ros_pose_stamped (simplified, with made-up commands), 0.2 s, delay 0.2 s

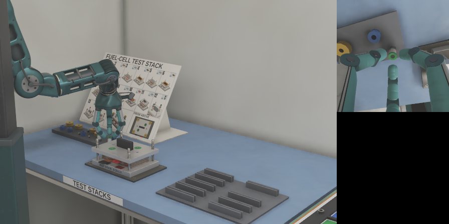R 338 -295 50, 0 0 -100, -100 -9 0, 25, tips 0 -21 153, 18 10 152, -18 10 152. Base. Camera -1460 -525 641, 96 1 -27, 2 -100 0
pose: {position: {x: 0.3380, y: -0.2952, z: 0.0501}, orientation: {x: 0.738, y: -0.675, z: 0.000, w: 0.000}}
gripper: {position: 0.0250}
thumb: {thumb_x: 0.0000, thumb_y: -0.0209, thumb_z: 0.1527}
index: {index_x: 0.0179, index_y: 0.0104, index_z: 0.1523}
middle: {middle_x: -0.0179, middle_y: 0.0104, middle_z: 0.1524}
base: {forward: 0.0000, left: 0.0000, turn_left: 0.000}

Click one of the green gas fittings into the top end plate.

pose: {position: {x: 0.3382, y: -0.2952, z: 0.0332}, orientation: {x: 0.738, y: -0.674, z: 0.001, w: 0.000}}
gripper: {position: 0.0254}
thumb: {thumb_x: 0.0000, thumb_y: -0.0204, thumb_z: 0.1527}
index: {index_x: 0.0182, index_y: 0.0106, index_z: 0.1524}
middle: {middle_x: -0.0184, middle_y: 0.0102, middle_z: 0.1525}
